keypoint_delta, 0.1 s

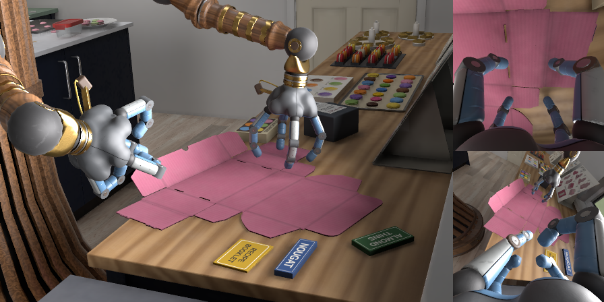R -183 414 1165, 44 44 78, 74 31 -59, 15, tips 0 0 178, 35 0 132, 0 34 132, -34 0 132. L 122 579 1570, -16 99 -1, -7 0 100, 116, tips 0 68 179, 68 0 179, 0 -68 179, -67 -1 179. Base. Camera 1411, -2 34 94, 100 5 0

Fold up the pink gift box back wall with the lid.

R500500500503501498496499503t500501500i500500500m500500500r500500500 L501502500499500504500500495t500500500i500500500m500499500r500500500 B500500500
